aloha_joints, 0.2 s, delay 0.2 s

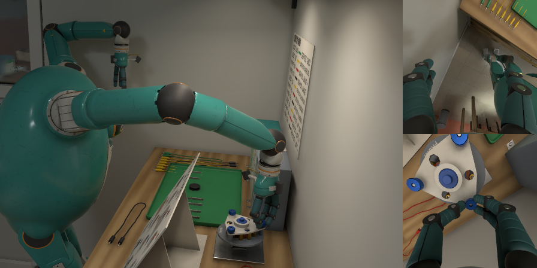R joints 107 79 -119 78 -64 64 161, 506 -461 100, 0 0 -100, 88 48 1, 12, tips 0 -16 146, 12 14 147, -12 14 146. L joints 85 122 -50 132 -56 95 -53, 253 376 298, 0 0 -100, 0 -100 0, 126, tips 0 75 145, 12 -74 147, -12 -74 147. Torso joints 472. Base. Camera -51 -1385 691, 34 89 -31, 94 -34 7
[1.476, 2.134, -0.865, 2.306, -0.976, 1.664, -0.924, 1.00, 0.000, 0.075, 0.145, 0.012, -0.074, 0.147, -0.012, -0.074, 0.147, 1.873, 1.379, -2.072, 1.366, -1.112, 1.119, 2.813, 0.10, 0.000, -0.016, 0.146, 0.012, 0.014, 0.147, -0.012, 0.014, 0.146, 0.472, 0.000, 0.000, 0.000]

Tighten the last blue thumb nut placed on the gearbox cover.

[1.476, 2.134, -0.865, 2.306, -0.976, 1.664, -0.924, 1.00, 0.000, 0.075, 0.145, 0.012, -0.074, 0.147, -0.012, -0.074, 0.147, 1.870, 1.380, -2.066, 1.367, -1.115, 1.121, 2.781, 0.00, 0.000, -0.015, 0.145, 0.012, 0.014, 0.147, -0.012, 0.014, 0.146, 0.472, 0.000, 0.000, 0.000]
